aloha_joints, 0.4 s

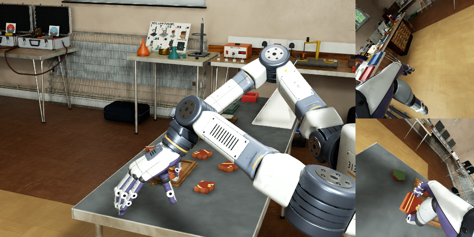R joints -6 121 -16 113 69 -52 85, 453 -548 75, -6 -6 -100, 69 -73 0, 53, tips 15 12 124, 23 79 125, 6 80 125, -10 43 56, -22 42 51. L joints 105 2 -84 72 -112 88 -111, 619 -88 218, 0 0 -100, -100 0 0, 96, tips 15 12 123, 21 -106 124, 4 -106 125, -13 -107 122, -28 -104 102. Torso joints 517. Base. Camera 796 766 688, -26 -92 -30, -96 27 2
[1.840, 0.039, -1.470, 1.257, -1.954, 1.532, -1.935, 1.00, 0.015, 0.012, 0.123, 0.021, -0.106, 0.124, 0.004, -0.106, 0.125, -0.013, -0.107, 0.122, -0.028, -0.104, 0.102, -0.099, 2.115, -0.282, 1.974, 1.203, -0.914, 1.477, 0.55, 0.015, 0.012, 0.124, 0.023, 0.079, 0.125, 0.006, 0.080, 0.125, -0.010, 0.043, 0.056, -0.022, 0.042, 0.051, 0.517, 0.000, 0.000, 0.000]

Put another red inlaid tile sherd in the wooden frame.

[1.839, 0.039, -1.471, 1.257, -1.955, 1.532, -1.935, 1.00, 0.015, 0.012, 0.123, 0.021, -0.106, 0.124, 0.004, -0.106, 0.125, -0.013, -0.107, 0.122, -0.028, -0.104, 0.102, 0.106, 2.133, -0.555, 1.947, 1.278, -0.619, 1.074, 0.40, 0.016, 0.035, 0.121, 0.022, 0.067, 0.124, 0.006, 0.068, 0.122, -0.011, 0.042, 0.056, -0.021, 0.042, 0.051, 0.517, 0.000, 0.000, 0.000]
